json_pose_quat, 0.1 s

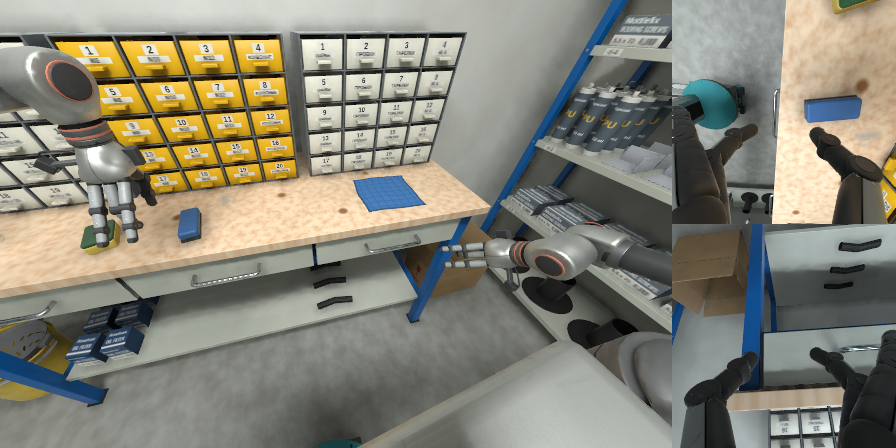R 415 -575 792, 71 -7 -70, 10 99 0, 60, tips 0 -40 145, 23 102 129, 0 38 146, -23 103 129. L 621 224 1012, 0 1 -100, 99 -12 0, 60, tips 0 39 145, 23 -102 130, 0 -38 147, -23 -102 129. Base. Camera 129 -29 1304, 70 -26 -66, -35 -94 0
{"right": {"position": [0.415, -0.575, 0.792], "rotation": [0.389, 0.048, 0.920, -0.019], "gripper": 0.060, "thumb": [0.000, -0.040, 0.145], "index": [0.023, 0.102, 0.129], "middle": [0.000, 0.038, 0.146], "ring": [-0.023, 0.103, 0.129]}, "left": {"position": [0.621, 0.224, 1.012], "rotation": [0.002, -0.747, -0.665, -0.002], "gripper": 0.060, "thumb": [0.000, 0.039, 0.145], "index": [0.023, -0.102, 0.130], "middle": [0.000, -0.038, 0.147], "ring": [-0.023, -0.102, 0.129]}, "base": [0.000, 0.000, 0.000]}

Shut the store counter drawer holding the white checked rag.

{"done": true}
